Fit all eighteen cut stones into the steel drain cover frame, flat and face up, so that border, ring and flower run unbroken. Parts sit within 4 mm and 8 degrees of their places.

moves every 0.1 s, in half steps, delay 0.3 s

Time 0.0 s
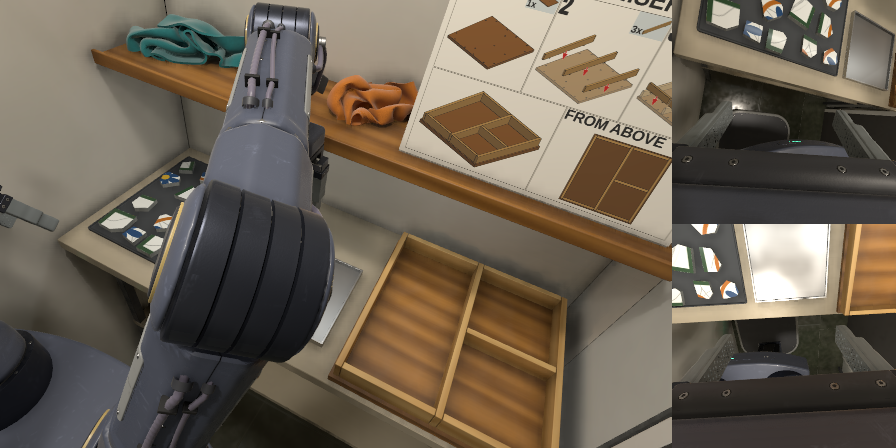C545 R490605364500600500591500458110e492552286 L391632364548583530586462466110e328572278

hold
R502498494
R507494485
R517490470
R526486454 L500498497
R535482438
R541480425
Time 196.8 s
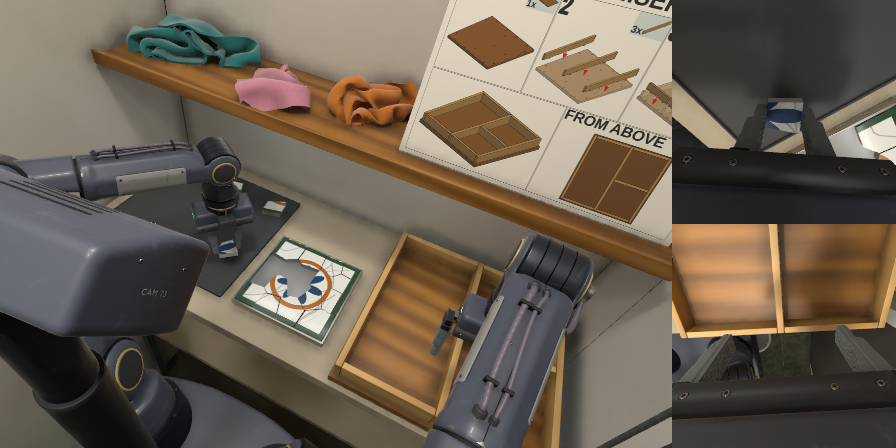C545 R568642317500600500591500458110e526604254 L462673393499600500590501544037e394606357

L572498482500460500500e556514542
L572498482501460498500e559514536
L575498482501462498500
L577500483501462498500
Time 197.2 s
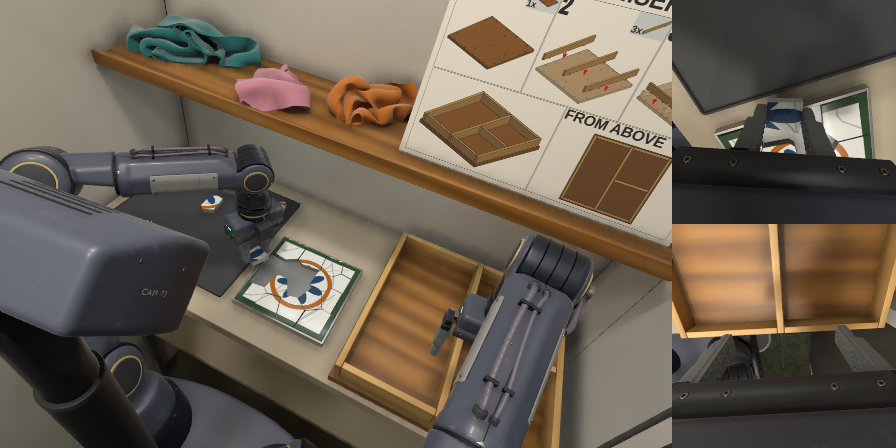C545 R568642317500600500591500458110e526604254 L477673390500600500576500565037e404609367

L571506483500462500500
L558508486500468500500
L540508489501478498500
L521508494500488497500
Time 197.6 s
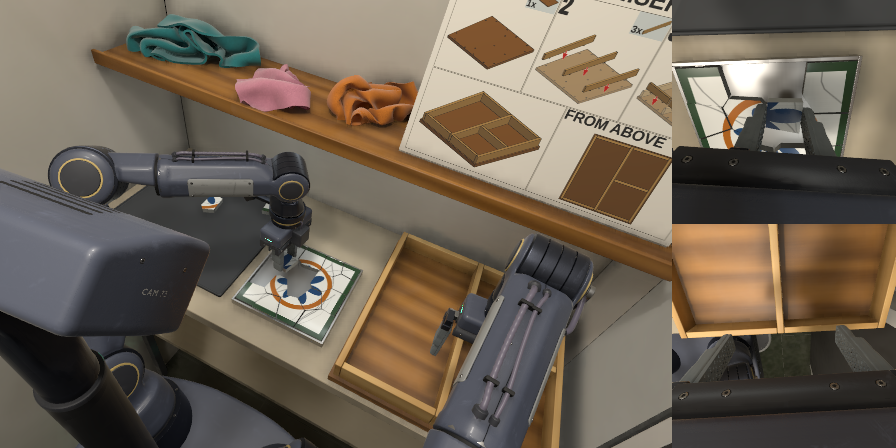C545 R569642317500600500591500458110e526604254 L495673387499600500551500586037e418612374

L505508497
L500506497
hold
hold
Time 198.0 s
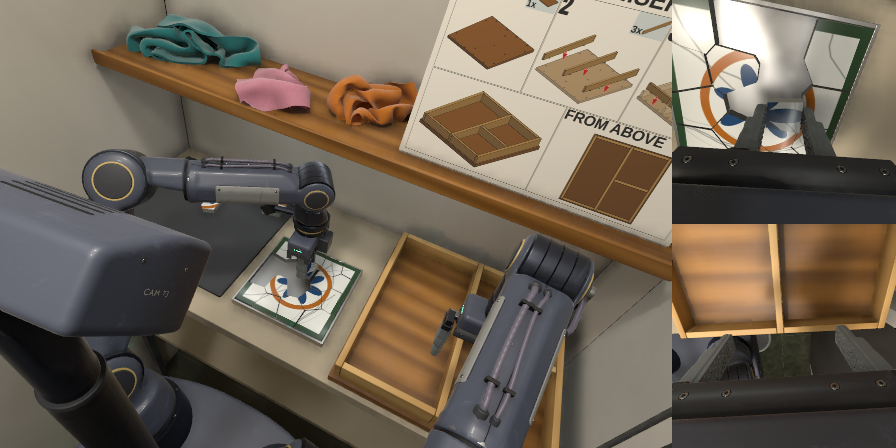C545 R569642317500600500591500458110e526604254 L505675385499600500535500594037e427613375

hold
hold
hold
L497498500
L496498499
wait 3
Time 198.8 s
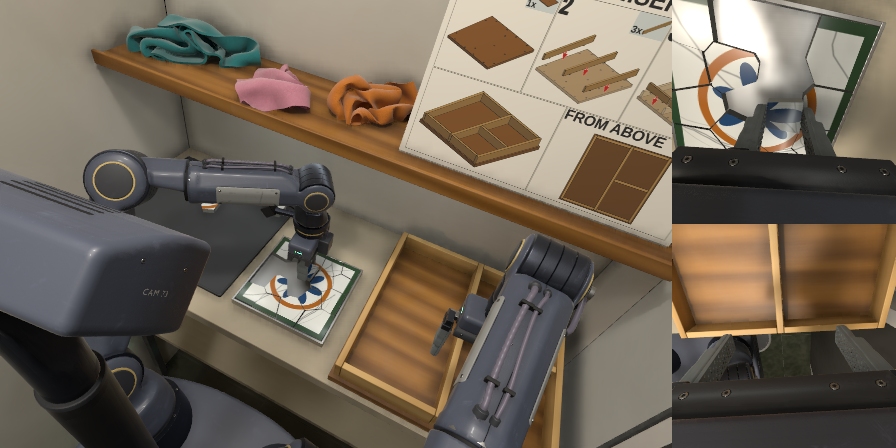C545 R569642317500600500591500458110e526604254 L505676384500600500535500594037e427613375

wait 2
L500500500
L498502499
L498504499
L498504499
L498504499
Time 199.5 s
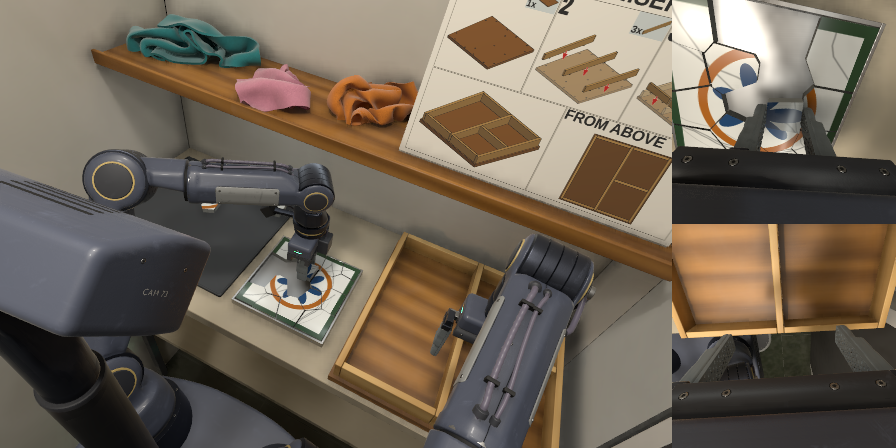C545 R569642317500600500591500458110e526604254 L505677385500600500535500594037e427613375

L498504499
hold
hold
hold
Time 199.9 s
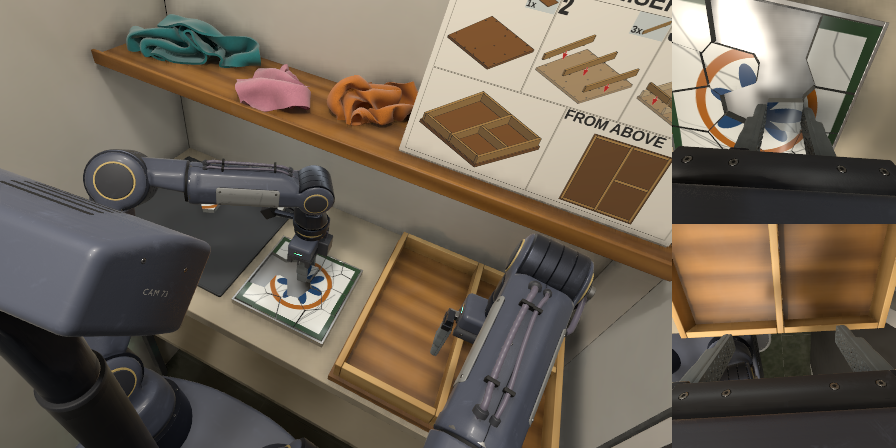C545 R569642317500600500591500458110e526604254 L505678384500600500535500594037e427613376

L498498499502500501514
L498498499502500501508
hold
hold
hold
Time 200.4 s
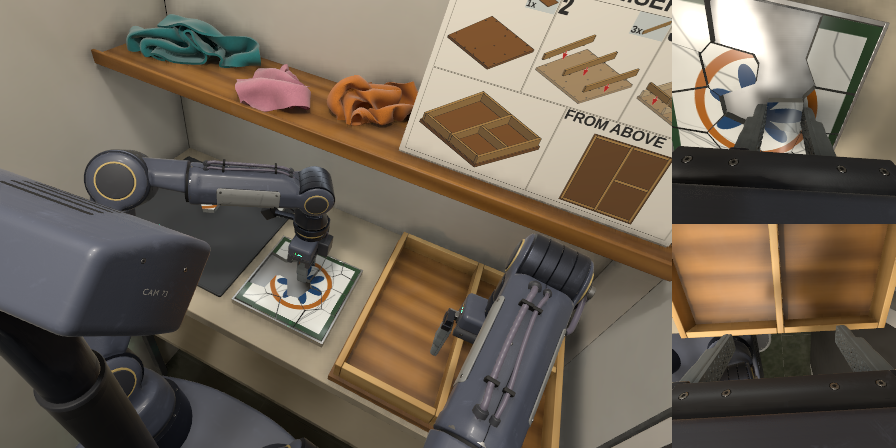C545 R569642317500600500591500458110e526604254 L505678385499600500535500594037e427613376

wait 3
L496498499
L496494499
L497490500
L493486502
L477488515501502498500e477500502
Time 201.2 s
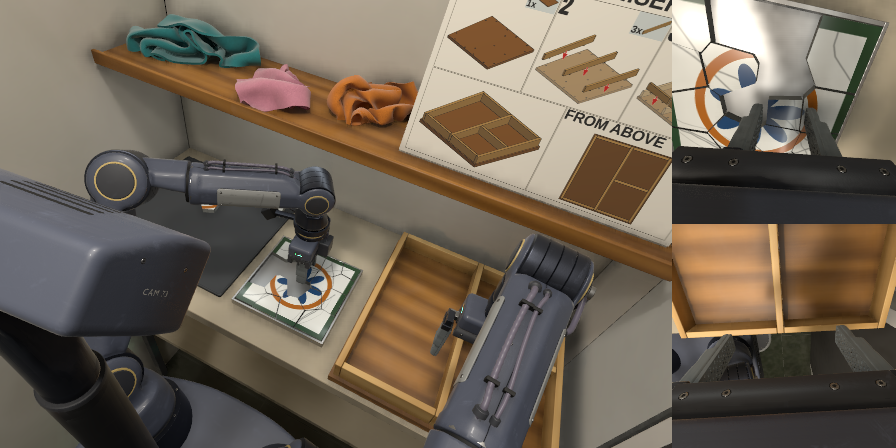C545 R569642317500600500591500458110e526604254 L505678384499600500535500594045e427613376

L458490532500502497503
L438494547498502499500
L424496557500502500506
L420500561
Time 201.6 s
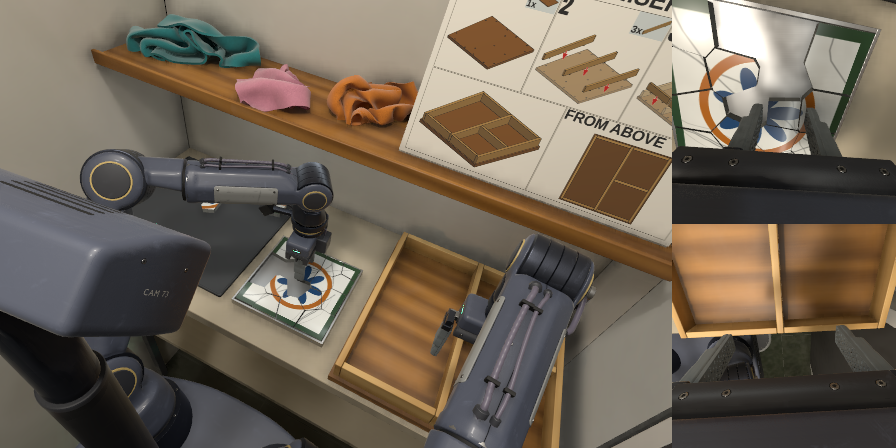C545 R569642317500600500591500458110e526604254 L503676386500600501536499593045e425613375

L420500561500502500504e448498493
L422500560e451500493
L423498558500502500503e458500491
L420498559502502501500e462500489
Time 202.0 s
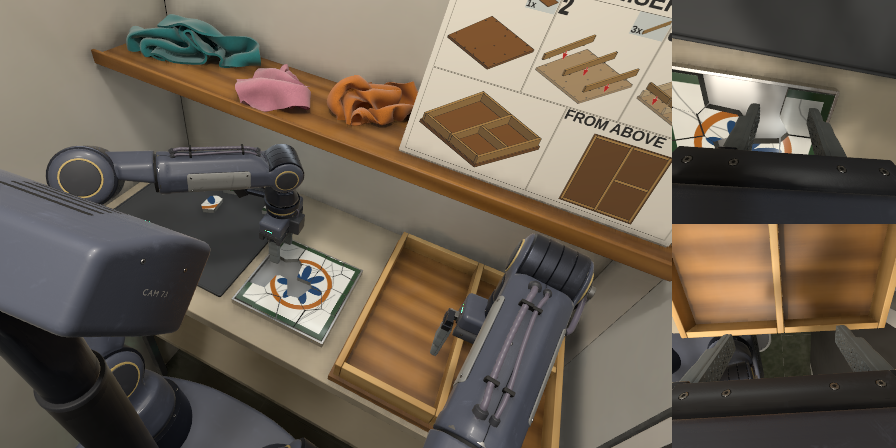C545 R569642317500600500591500458110e526604254 L488675397500600501537499593051e413611373

L422498560502502501503
L422498560500502500500
L420500559500502500500
L420498559502502501500
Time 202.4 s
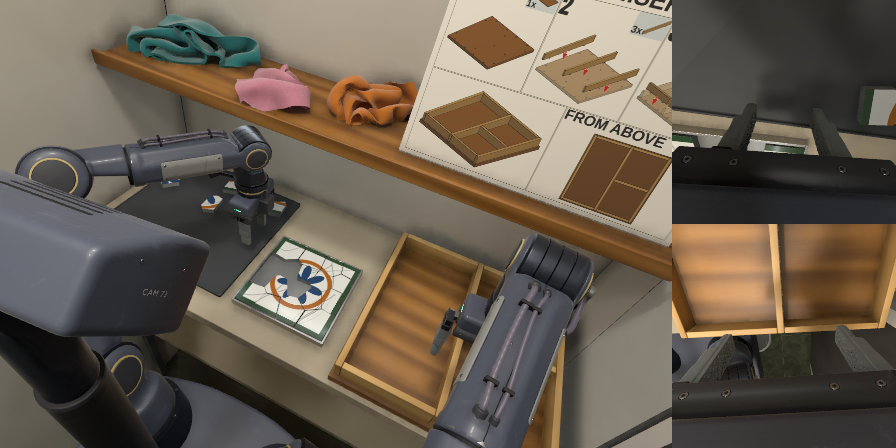C545 R568642317500600500591500458110e526604254 L473675409501600500538500592058e403611371

L419496560502502501500
L420496559
L419496557500502500500e480514512
L422498557500504500500e480518517
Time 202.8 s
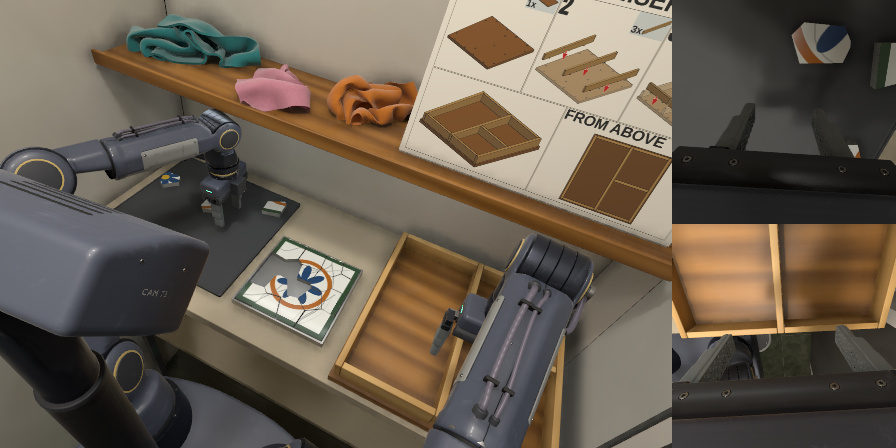C545 R568642317500600500591500458110e526604254 L454675423500600501540499592061e397612369

L422502560e485520521
L422502560502502501500e488520524
L419502560e488524527
L423500555502502501500
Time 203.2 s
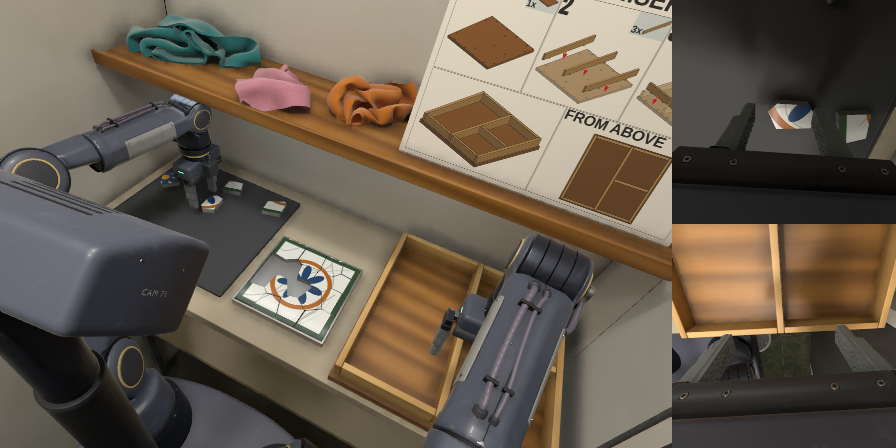C545 R568642317500600500591500458110e526604254 L437675436500600500542500591061e393614371

L429500551
L447500539500502500500
L464500525
L480500512
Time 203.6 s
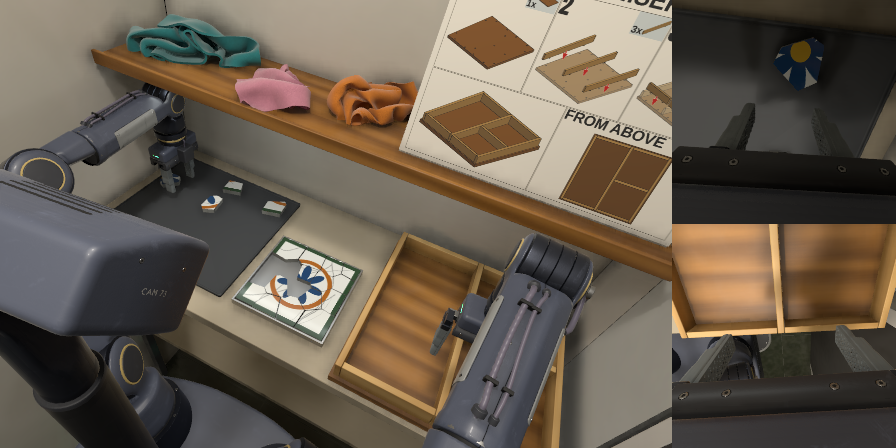C545 R568642317500600500591500458110e526604254 L420675449500600500543500590061e390619376

L492500504
hold
hold
hold
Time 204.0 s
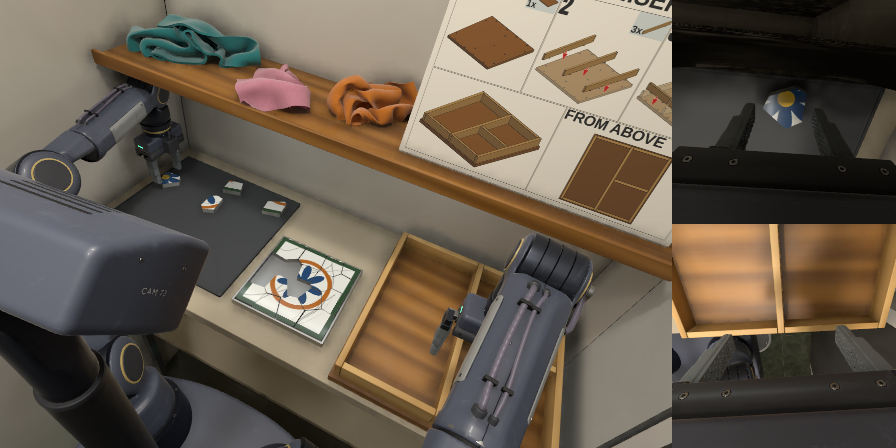C545 R568642317500600500591500458110e526604254 L411676455500600500544500590061e390623380

hold
hold
L503498497
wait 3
L498502499
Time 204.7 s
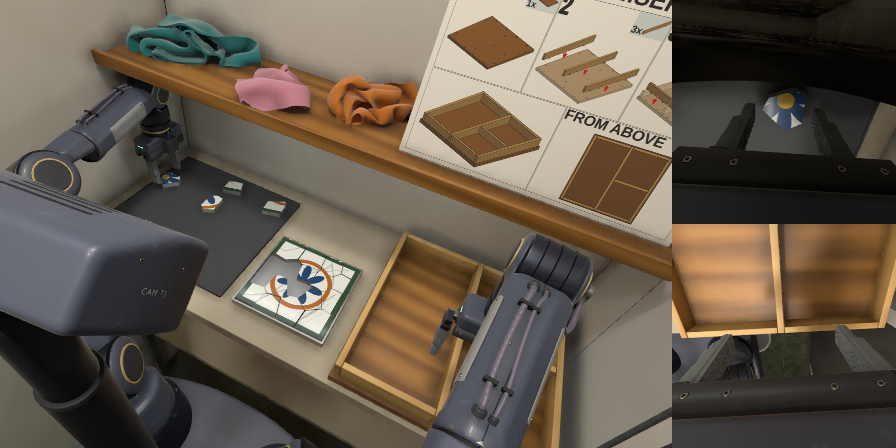C545 R568642317500600500591500458110e526604254 L411676455500600500544500590061e390623380

L500508497
L500512497
L500514497
L500512497
L500510497
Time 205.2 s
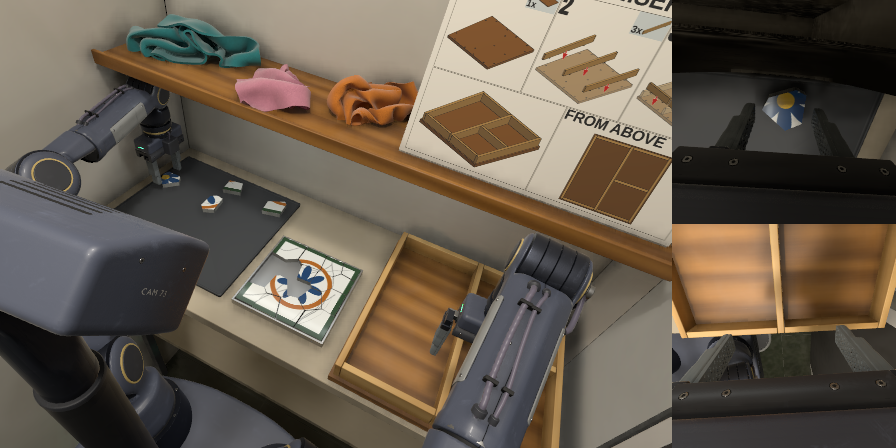C545 R568642317500600500591500458110e526604254 L412677455500600500544500590061e390623380

hold
hold
hold
L498498499500500500496
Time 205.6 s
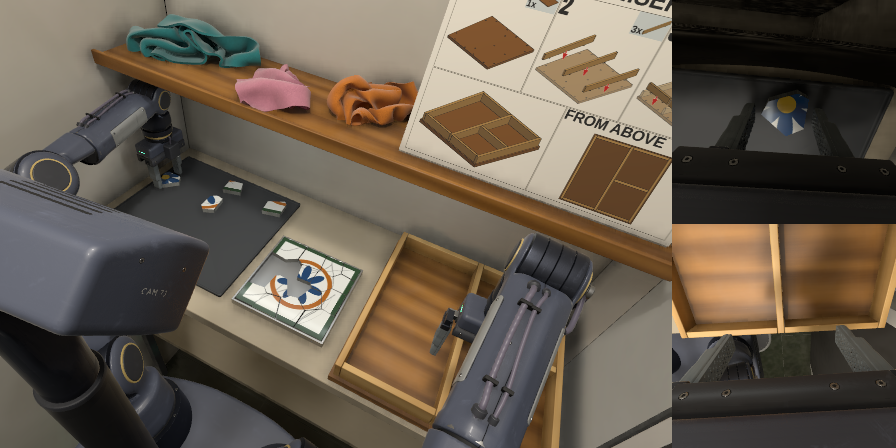C545 R568642317500600500591500458110e526604254 L412679455500600500544500590061e389623380

hold
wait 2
L501500498500500500505
L501500498500500500505
L500498497502500501505
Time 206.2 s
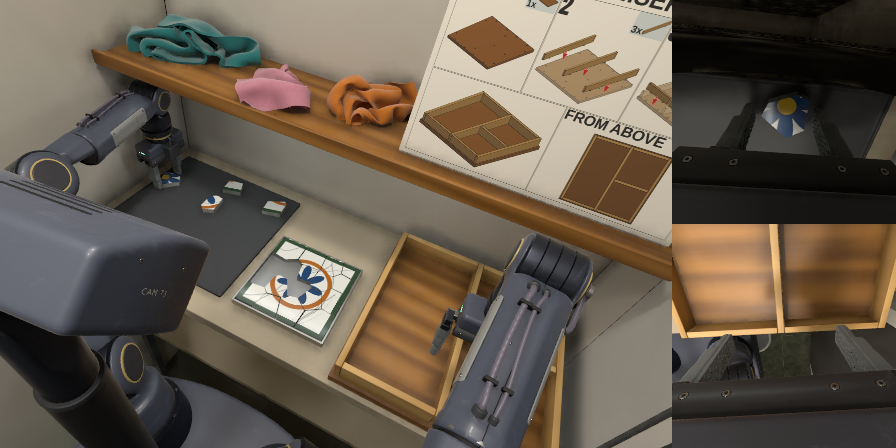C545 R568642317500600500591500458110e526604254 L411680455500600500544500590057e389623380

L500498497502500501505
L498498499500500500505
L500498500500500500505
L500498497500500500500
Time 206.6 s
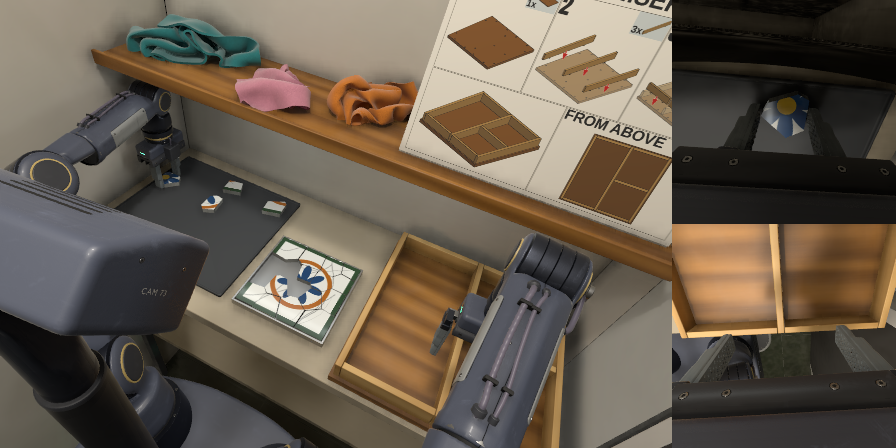C545 R568642317500600500591500458110e526604254 L412680455500600500544500590051e389623380

L500498497
hold
hold
L500496497
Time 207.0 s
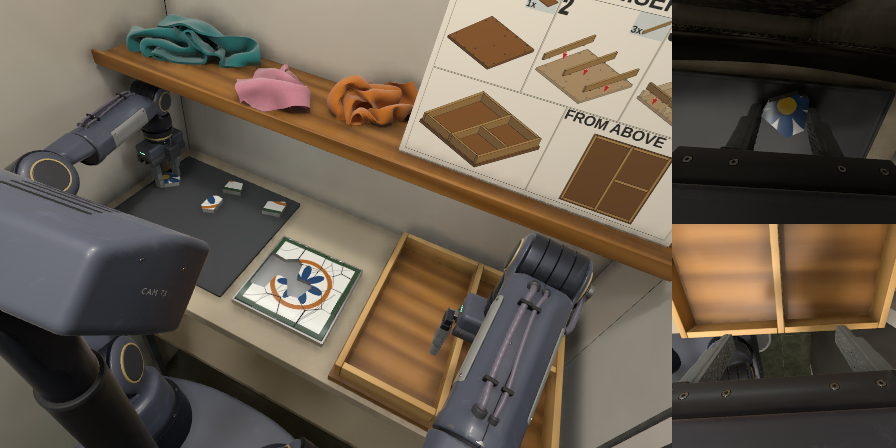C545 R568642317500600500591500458110e526604254 L411680455500600500544500590048e389623380

L500494497
L500488497
L500484497
L505482494500504500500
L516482487500510500500
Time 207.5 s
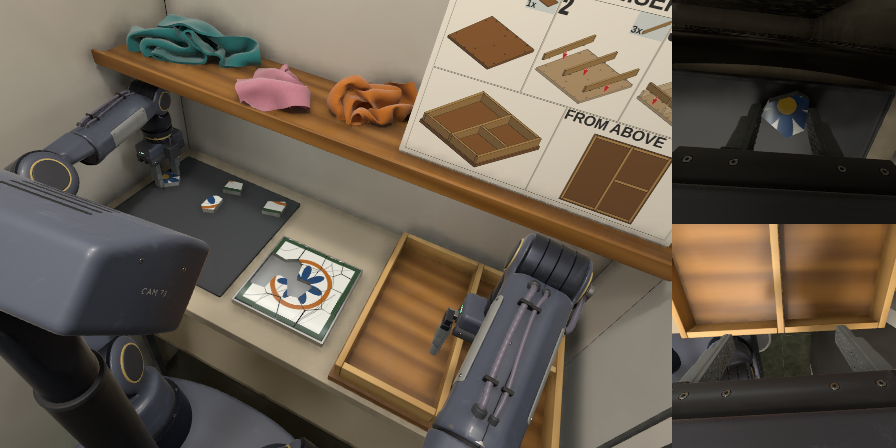C545 R568642317500600500591500458110e526604254 L411679455500600500544500590048e389623380

L534484468500520500500
L548488451500530500500e495480475
L556492445500536500500
L557496444500538500500
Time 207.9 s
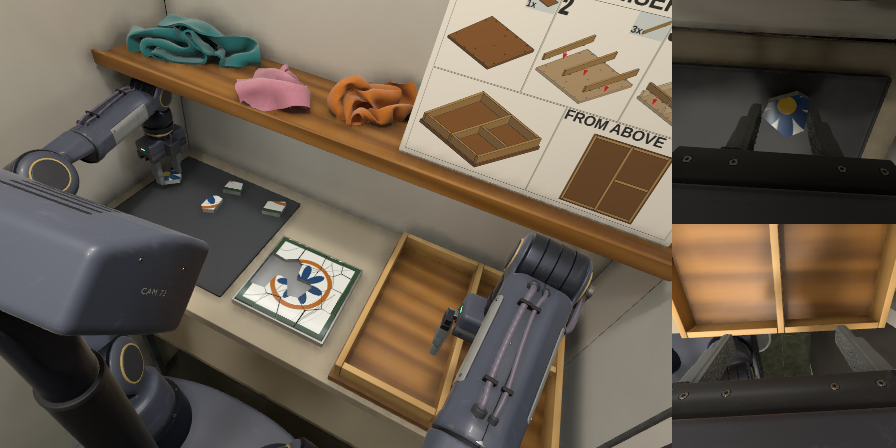C545 R568642317500600500591500458110e526604254 L414676453500600500548500587048e390622379

L563498443500538500500
L563500443500536500500
L561500442498536499500
L560498440498538499500
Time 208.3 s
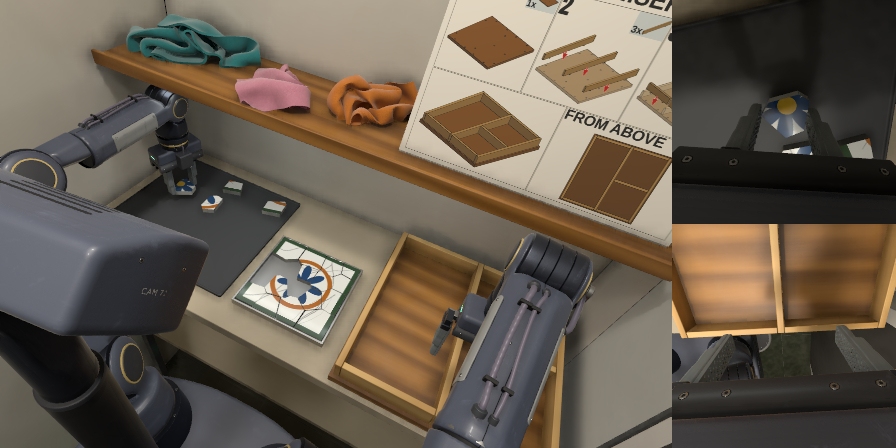C545 R568642317500600500591500458110e526604254 L426675442499600501570500571048e389617373

L557496444500538500500e503492490
L559496445500538500500
L560498443498538499500
L561498442498538499500
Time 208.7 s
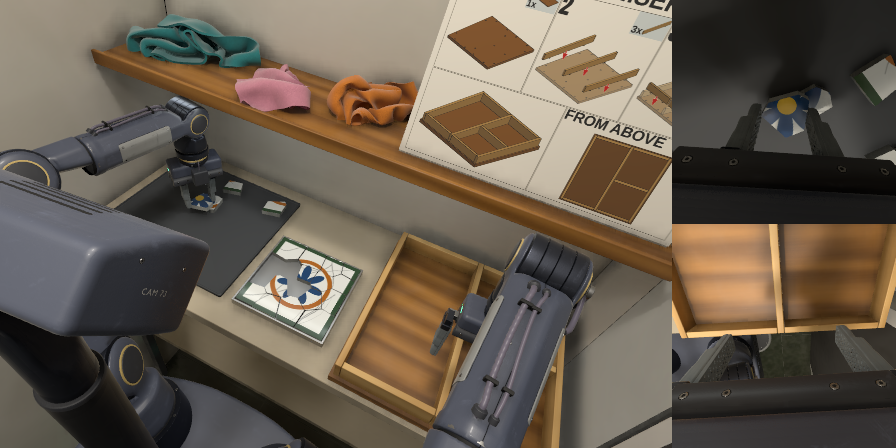C545 R568642317500600500591500458110e526604254 L439675429500600501587500549048e391613369

L561500442500538500500
L561500442501536498500
L563500443501538498500e515504513
L562498445500538500500e519508521
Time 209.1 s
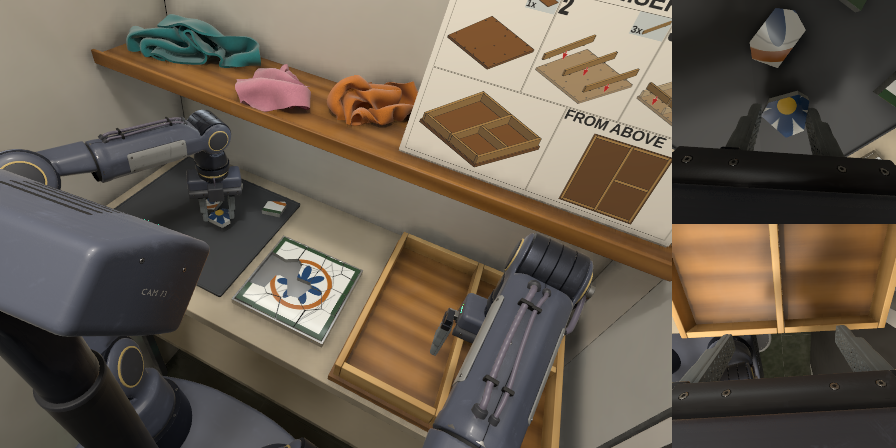C545 R568642317500600500591500458110e526604254 L453675418500600500597500523048e393612368

L560498446500538500500
L560498443498538499500
L559498442498538499500
L560498440500538500500
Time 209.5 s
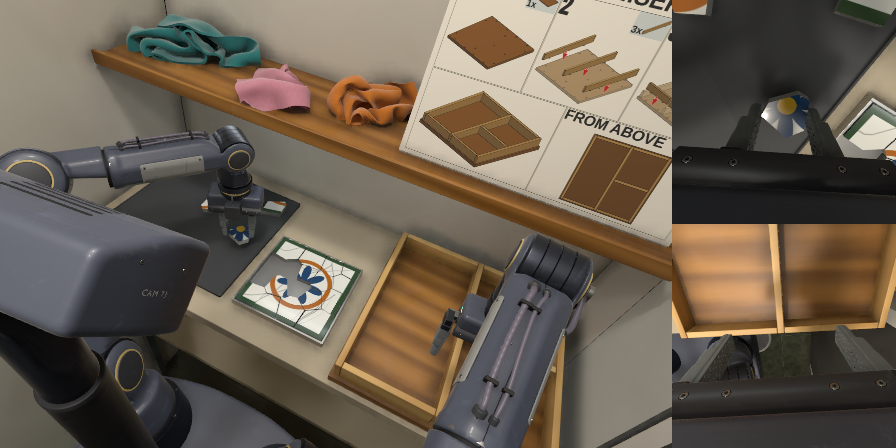C545 R568642317500600500591500458110e526604254 L466675406500600501600500495048e396612370

L559498442500538500500
L560498443500538500500e542514527
L559498445500536500500e547514528
L559498442500538500500e552514525
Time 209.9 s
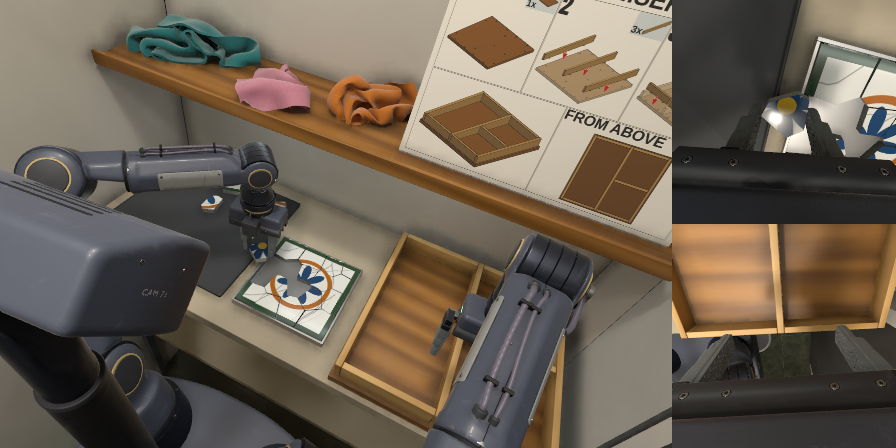C545 R568642317500600500591500458110e526604254 L479675394500600501594500467048e403613374

L556498445498536499500
L551498451498532499500
L539500462501524498500
L522502477501514498500
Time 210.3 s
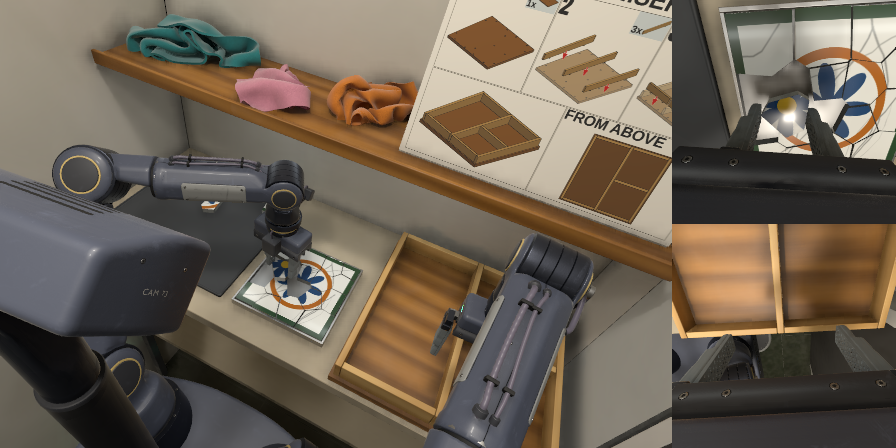C545 R569642317500600500591500458110e526604254 L492675382500600501581501442048e413616380

L506504489
L500502497498502499500
hold
L500500500500500500500
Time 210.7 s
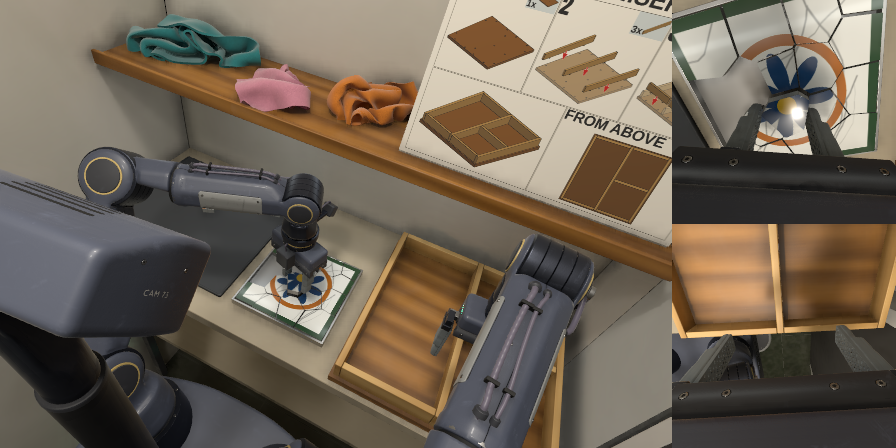C545 R569642317500600500591500458110e526604254 L500676376500600501572500430048e422618381

hold
L498498499
hold
hold
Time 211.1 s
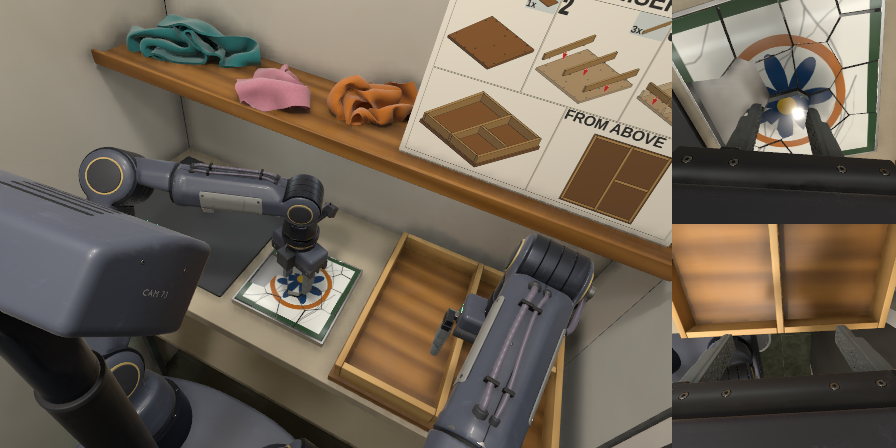C545 R569642317500600500591500458110e526604254 L500676376500600500571500430048e422618382

hold
hold
L497500500
hold
hold
L497498497
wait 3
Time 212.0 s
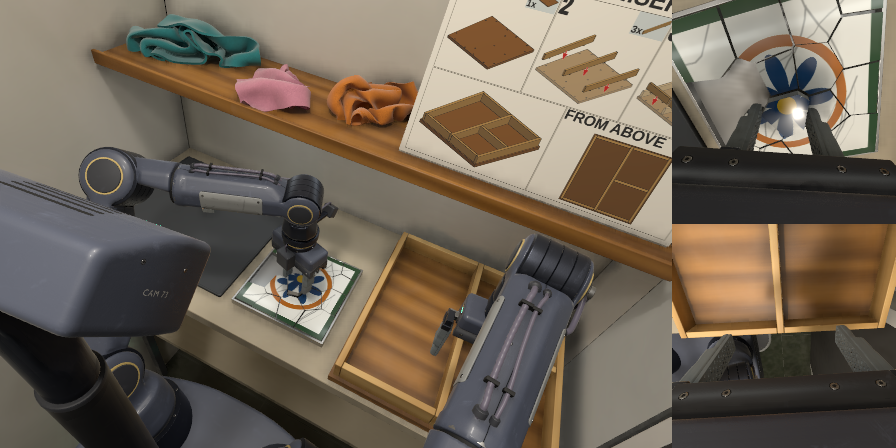C545 R569642317500600500591500458110e526604254 L500676376500600500571500430048e422618382

hold
L498500499
L500502500
L500504500
L500504500
L498504499
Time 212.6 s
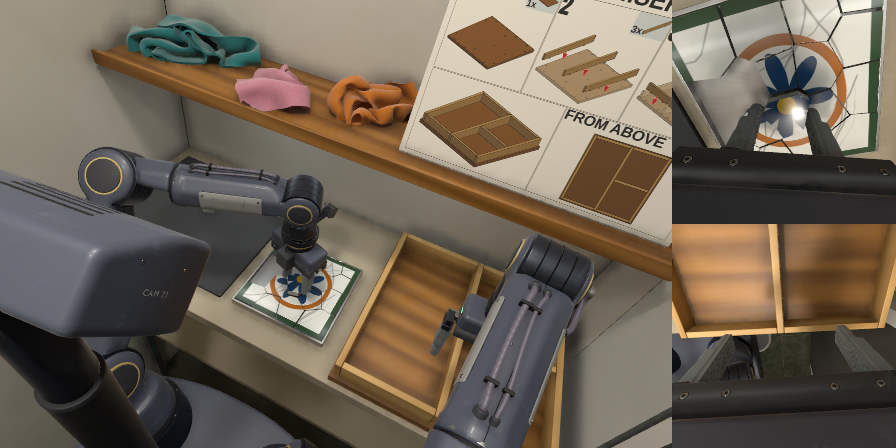C545 R569642317500600500591500458110e526604254 L499676376500600500571500430048e422618382

hold
L497502497
L496502499
L497502500
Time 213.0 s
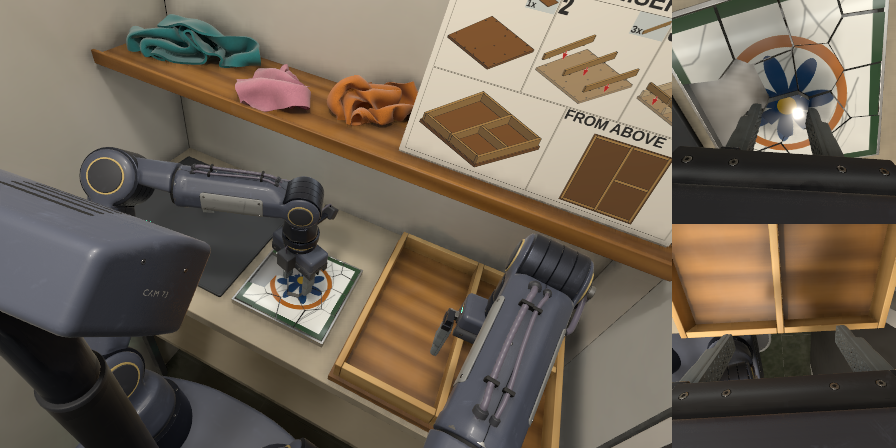C545 R569642317500600500591500458110e526604254 L500677376500600500571500430048e422618382

hold
hold
hold
L498498499500500500514
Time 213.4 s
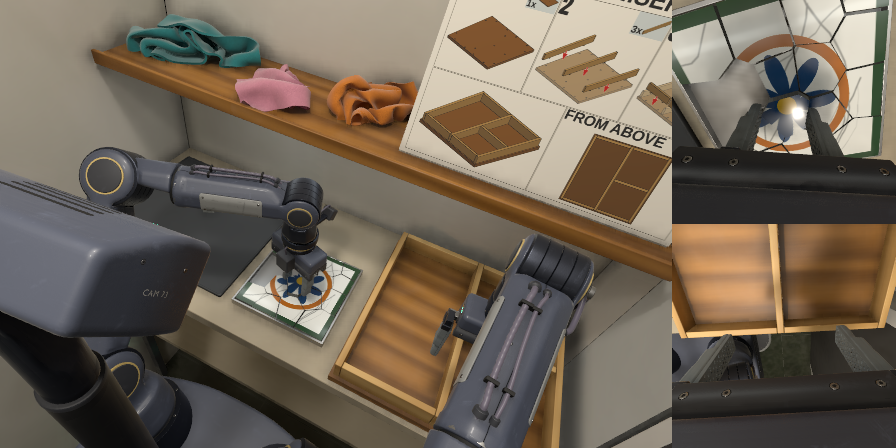C545 R569642317500600500591500458110e526604254 L500678376500600500571500430048e422618382

L498498499500500500508
hold
hold
L498500499
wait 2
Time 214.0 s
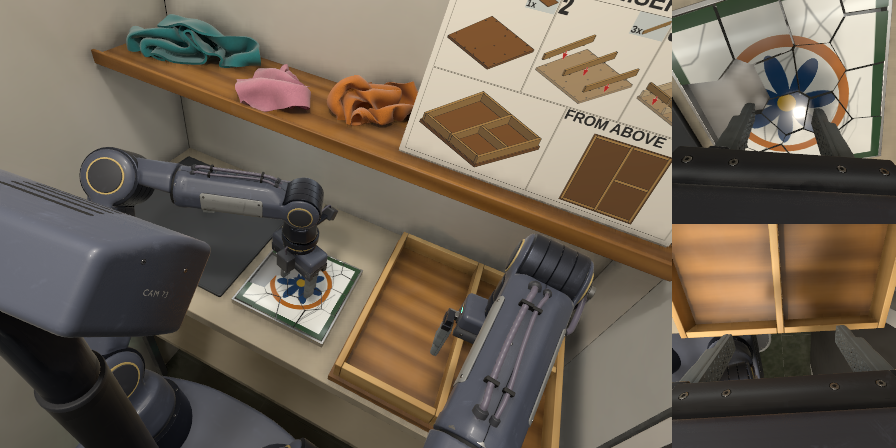C545 R569642317500600500591500458110e526604254 L500678376500600500571500430062e422618382

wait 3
L498496499
L497494500
L497490500
L496488505
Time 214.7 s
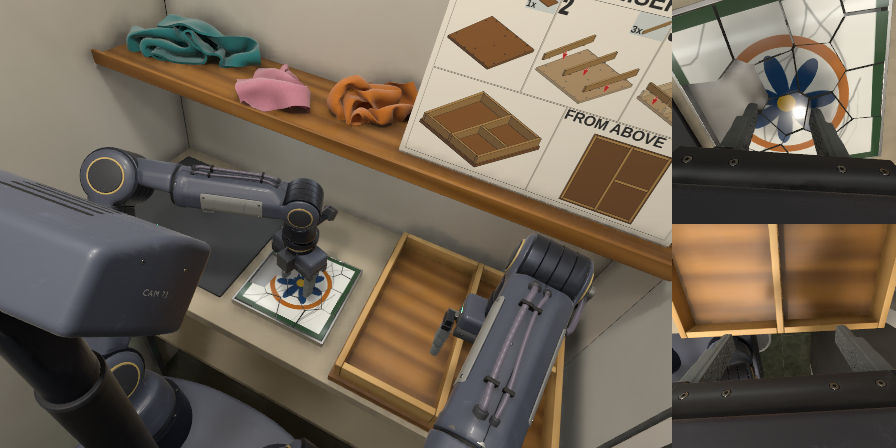C545 R569642317500600500591500458110e526604254 L500678376500600500571500430056e422618382

L491488524500496500500
L484490547500490500505e484506507
L478494570500484500500e480510512
L474498588500480500504e479512513
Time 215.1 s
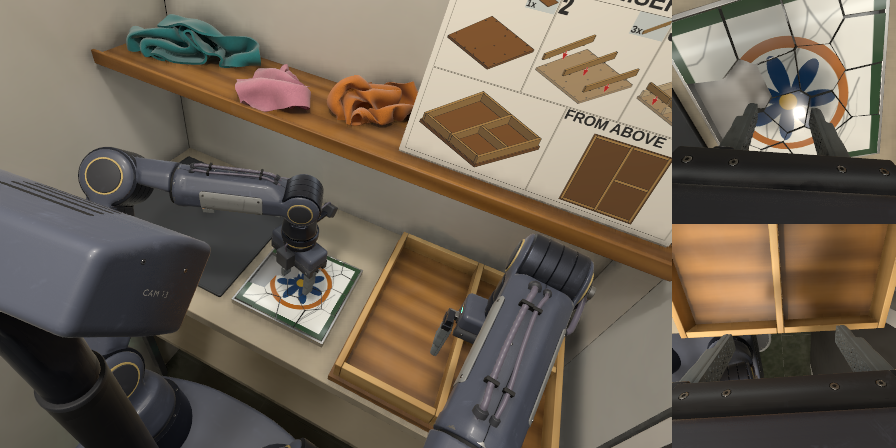C545 R569642317500600500591500458110e526604254 L499676377500600500572500430056e422618382

L473500589500480500500e481512513
L473498589501480498500e487512513
L472498591503480500500e489512514
L469498594502480501500e493516515
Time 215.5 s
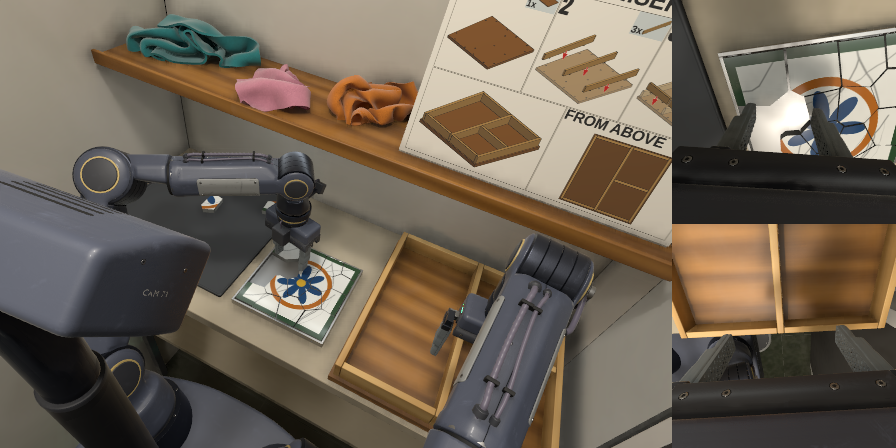C545 R569642317500600500591500458110e526604254 L495675393500600500580500440061e418620384

L470498592500480500500
L472500594500480500500
L474500590502480501500
L477500587503482500500
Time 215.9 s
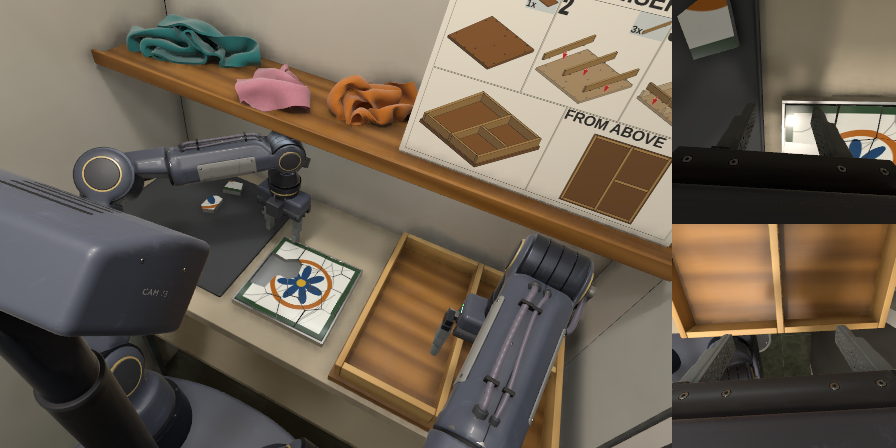C545 R569642317500600500591500458110e526604254 L489675413500600500588500452060e415622387

L482502566501486498500
L487502544500490500500
L492500522
L496500507
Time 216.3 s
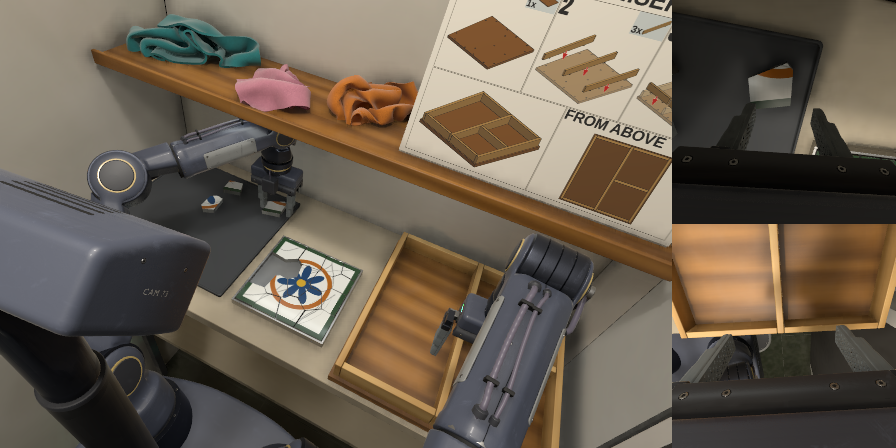C545 R569642317500600500591500458110e526604254 L483675432500600500593500464060e417627390

L497500500
hold
hold
hold
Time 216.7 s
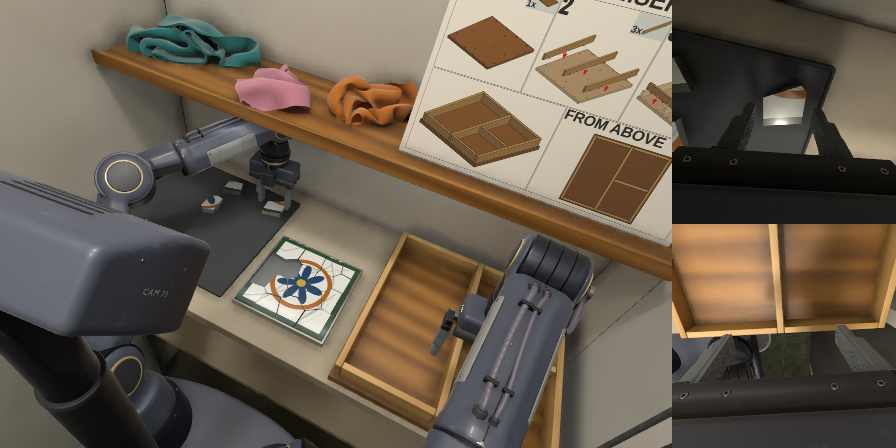C545 R568642317500600500591500458110e526604254 L482676436500600500594500467060e419629392

L498502499
L498506499
L498510499501498498500
L500512497
L498510499500500500500
L498508499
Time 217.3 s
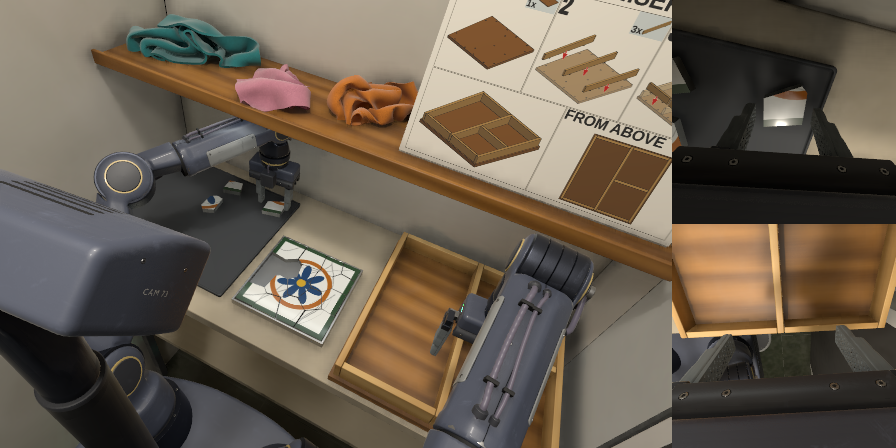C545 R568642317500600500591500458110e526604254 L482677436500600500594500467060e419629392

hold
hold
L500498500500500500496
Le498506506
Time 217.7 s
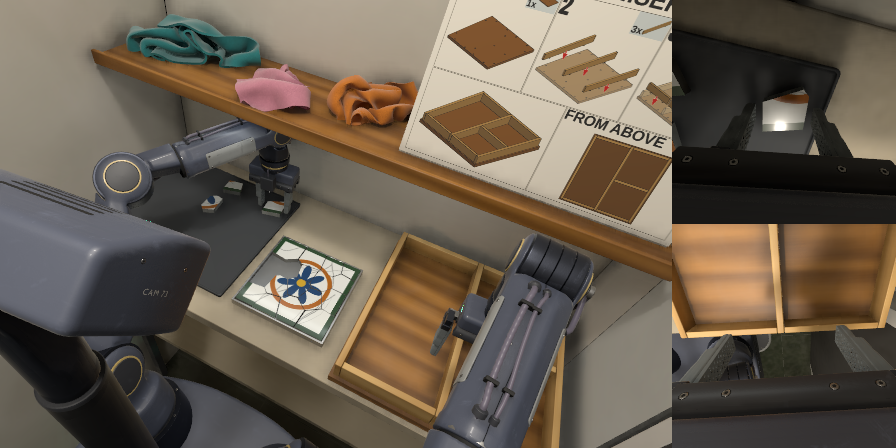C545 R568642317500600500591500458110e526604254 L482679436500600500595500468060e418629392

L498500499
hold
L498498499500500500496
hold
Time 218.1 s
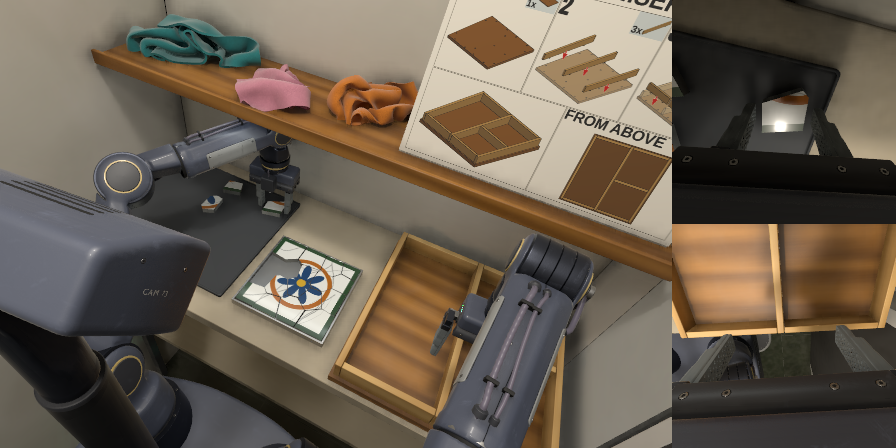C545 R569642317500600500591500458110e526604254 L482679436500600500595500468060e418630393

L498498499500500500496
hold
L498498499501500498496
hold
